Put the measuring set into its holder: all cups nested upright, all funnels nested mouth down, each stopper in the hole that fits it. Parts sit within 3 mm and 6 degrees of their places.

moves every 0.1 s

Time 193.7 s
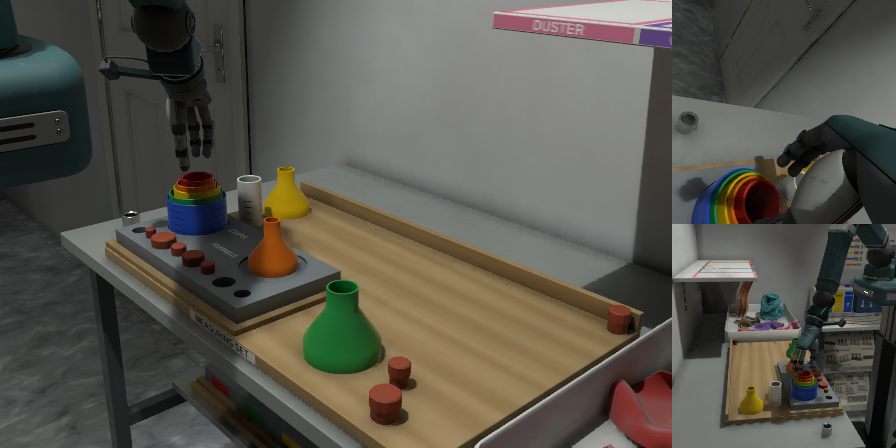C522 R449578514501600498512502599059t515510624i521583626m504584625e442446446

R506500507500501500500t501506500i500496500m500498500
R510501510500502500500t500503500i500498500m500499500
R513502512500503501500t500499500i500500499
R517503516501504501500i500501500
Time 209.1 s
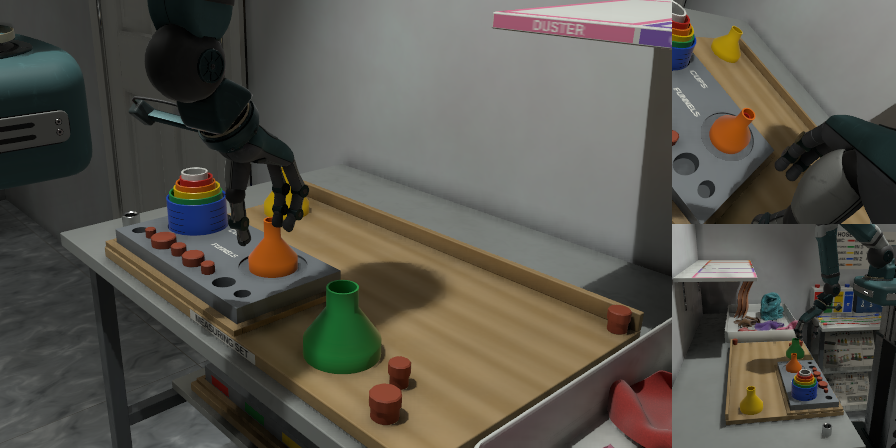C522 R484580444500600500563500577048t515515625i521578626m504578625e473439428

R516505481500508500500
R507502492
hold
hold
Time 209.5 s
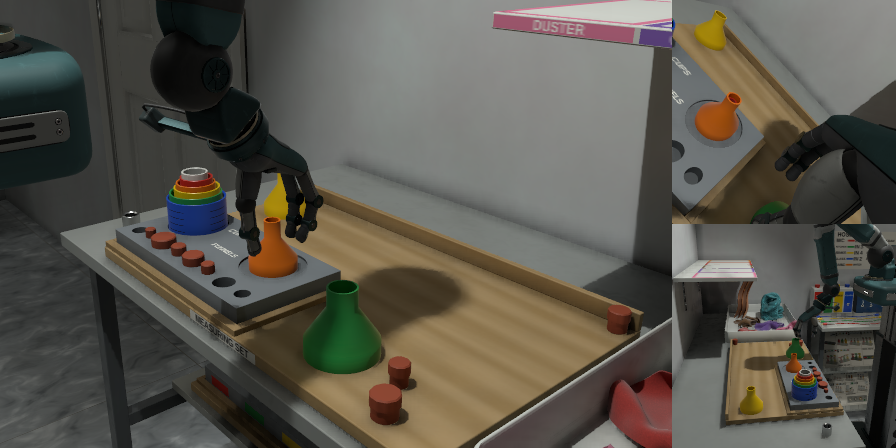C522 R487581441500600500567500574048t515515625i521578626m504578625e477440426

hold
R501500500
R501500500
R503500497500501500500
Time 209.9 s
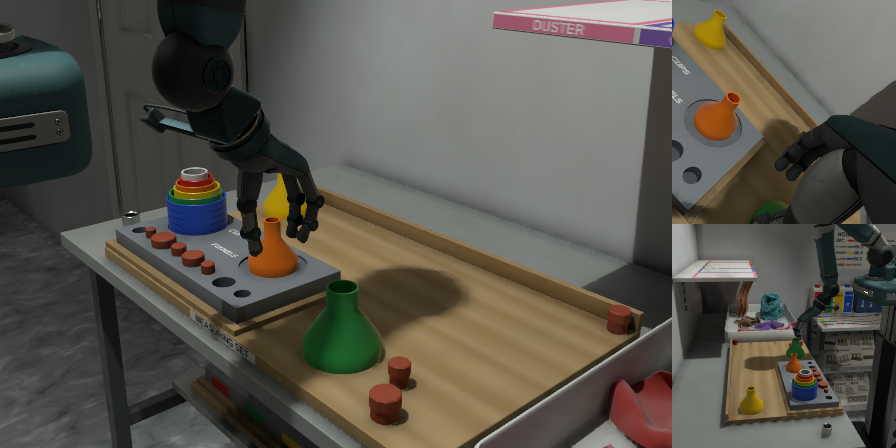C522 R487581441500600500567500574048t515515625i521578626m504578625e477440425

R507500494500503500500
R511501491500505500500
R515502488500506500500
R519503485500508500500
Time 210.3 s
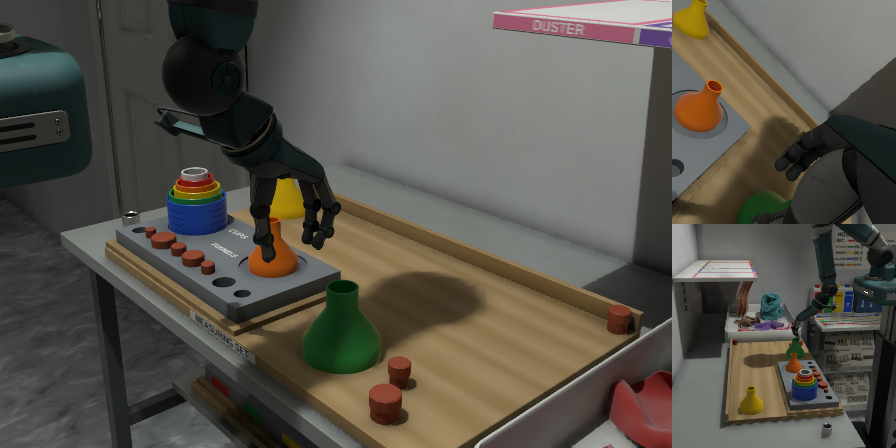C522 R492581437500600500573500569048t515515625i521578626m504578625e481441423

R522503482500509500500
R523503479499509500500
R522504478499509500500
R521506478500510500500
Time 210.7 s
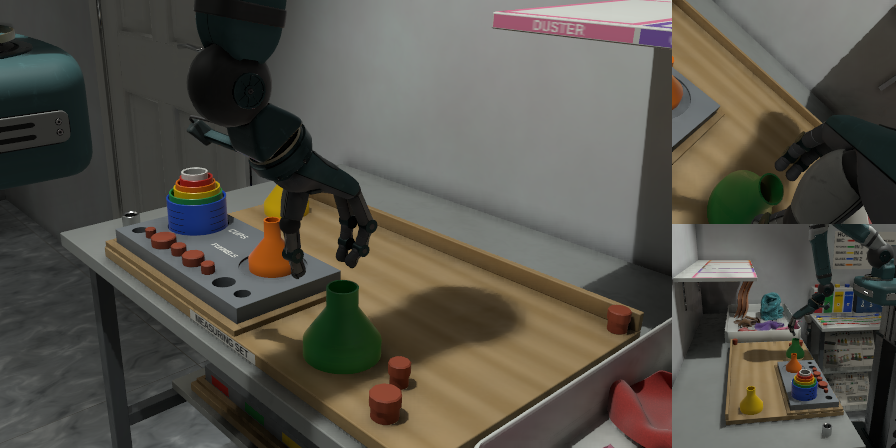C522 R501583430500600500581500559048t515515625i521578626m504578625e487442416

R520507476500510500500
R519508474499509500500
R517509474499509499500
R514510473500509499500
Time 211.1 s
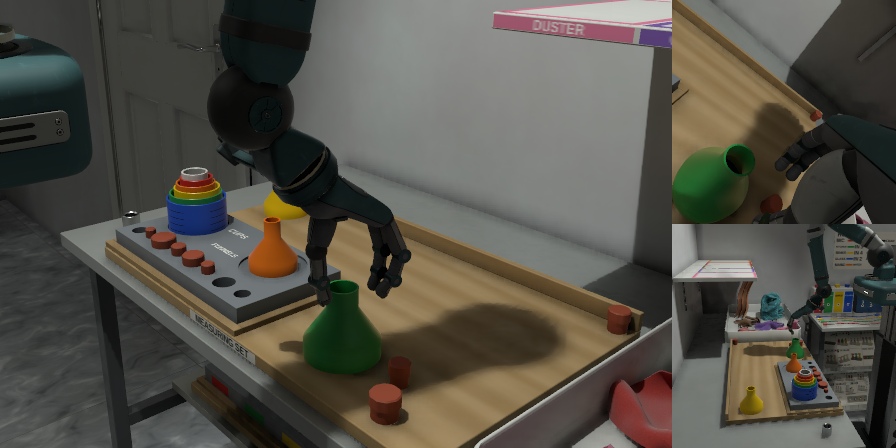C522 R509587418500600500589500546048t515515625i521578626m504578625e495446409

R512509472500509500500
R511509472500509500500
R511510473500509500500
R510512474500509500500
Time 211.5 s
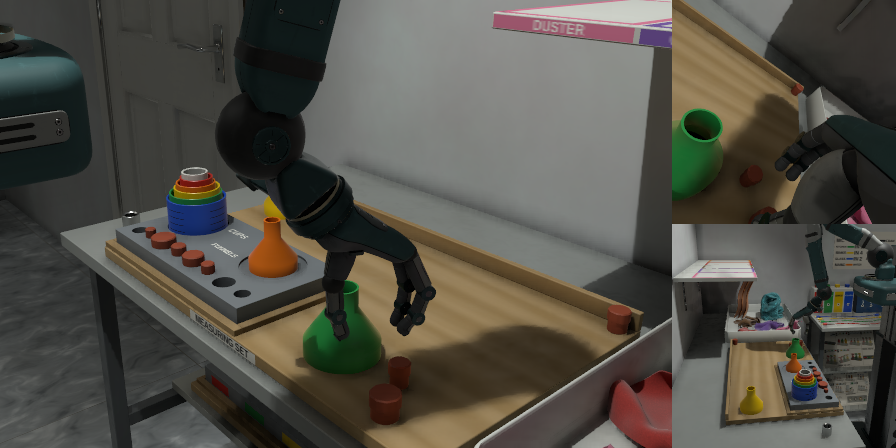C522 R514591407499600500595501533048t515515625i521578626m504578625e502451401

R510515477500508500500
R507519484500505500500
R505522491
R502522496500501500500
